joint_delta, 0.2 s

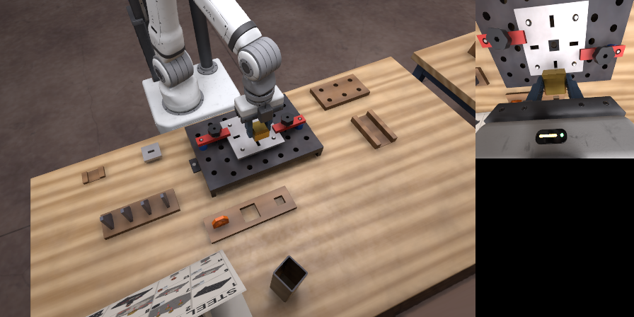R joints -19 6 111 0 63 18, 467 137 924, 0 0 -100, 0 100 0, 42. Torso joints 318. Base. Camera 909 -76 1522, -53 17 -83, 38 92 -5

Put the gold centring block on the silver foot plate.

R477448566501489523490
